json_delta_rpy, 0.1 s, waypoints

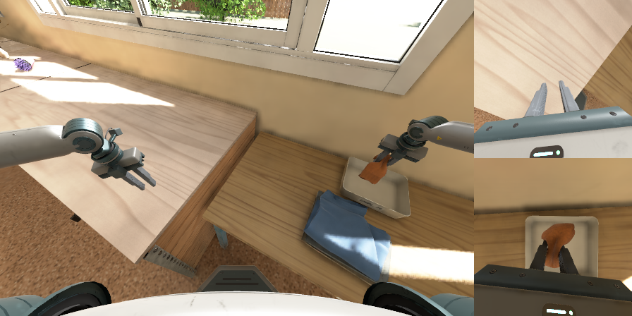R 599 -669 152, 21 -17 -96, -65 -76 0, 26. L 449 340 212, 6 -16 -98, 27 -95 17, 32. Base. Head 0 49. Camera 132 -1 728, 66 0 -75, 0 -100 0

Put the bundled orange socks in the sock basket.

{"right": {"position": {"x": 1.1, "y": -38.1, "z": -30.1}, "rotation": {"roll": 0.5, "pitch": 0.8, "yaw": -0.5}, "grip": 0.19}, "left": {"position": {"x": 0.1, "y": 0.1, "z": 0.0}, "rotation": {"roll": -0.1, "pitch": 0.1, "yaw": 0.3}}, "head": {"pan": -0.4, "tilt": 0.0}}
